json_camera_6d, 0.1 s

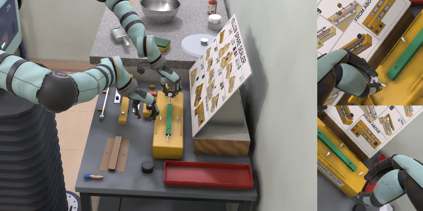R -44 34 1313, -4 80 60, 100 6 -2, 25, tips 12 21 104, 18 58 105, 3 58 105. L 42 -43 1505, -3 80 59, -97 -16 16, 10, tips 13 -28 104, 18 -50 105, 3 -49 105. Base. Camera 1769, 4 -80 -60
{"right": {"position": [-0.044, 0.034, 1.313], "rotation": [0.053, -0.598, 0.800, 0.998, 0.060, -0.021], "gripper": 0.025, "thumb": [0.012, 0.021, 0.104], "index": [0.018, 0.058, 0.105], "middle": [0.003, 0.058, 0.105]}, "left": {"position": [0.042, -0.043, 1.505], "rotation": [-0.221, 0.574, -0.788, -0.975, -0.157, 0.159], "gripper": 0.010, "thumb": [0.013, -0.028, 0.104], "index": [0.018, -0.050, 0.105], "middle": [0.003, -0.049, 0.105]}, "base": [0.000, 0.000, 0.000]}

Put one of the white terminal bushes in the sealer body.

{"right": {"position": [-0.044, 0.034, 1.313], "rotation": [0.053, -0.598, 0.800, 0.998, 0.060, -0.021], "gripper": 0.025, "thumb": [0.012, 0.021, 0.104], "index": [0.018, 0.059, 0.105], "middle": [0.004, 0.058, 0.105]}, "left": {"position": [0.042, -0.042, 1.507], "rotation": [-0.221, 0.575, -0.788, -0.975, -0.157, 0.159], "gripper": 0.000, "thumb": [0.013, -0.037, 0.101], "index": [0.017, -0.045, 0.104], "middle": [0.004, -0.045, 0.103]}, "base": [0.000, 0.000, 0.000]}
